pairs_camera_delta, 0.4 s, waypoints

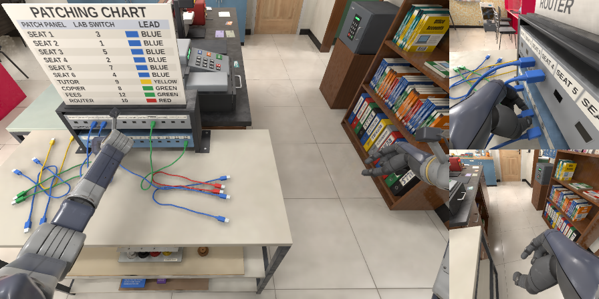R 371 43 554, -45 37 81, 53 -62 58, 15, tips 15 25 124, 15 68 125, 6 43 74, -10 40 66, -22 39 59. L -428 -20 838, -1 5 100, 100 -1 1, 0, tips 15 -38 123, 16 -60 125, 7 -45 62, -10 -43 56, -22 -41 51. Base. Head 0 47. Camera 1494, 0 -68 -73

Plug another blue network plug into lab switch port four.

R: position x=+0 y=+0 z=-1 thumb thumb_x=+0 thumb_y=+0 thumb_z=+0 index index_x=+0 index_y=-1 index_z=+0 middle middle_x=+0 middle_y=+0 middle_z=+0 ring ring_x=+0 ring_y=+0 ring_z=+0 little little_x=+0 little_y=+0 little_z=+0 | L: position x=+1 y=+1 z=+0 rotation rx=-0.1 ry=+0.2 rz=+0.0 thumb thumb_x=+1 thumb_y=+6 thumb_z=+1 index index_x=+0 index_y=-2 index_z=+0 middle middle_x=+0 middle_y=+1 middle_z=+9 ring ring_x=+0 ring_y=+2 ring_z=+7 little little_x=+1 little_y=+2 little_z=+7 | base forward=+0 left=+0 turn_left=+0.1 | head pan=-0.2 tilt=-0.1
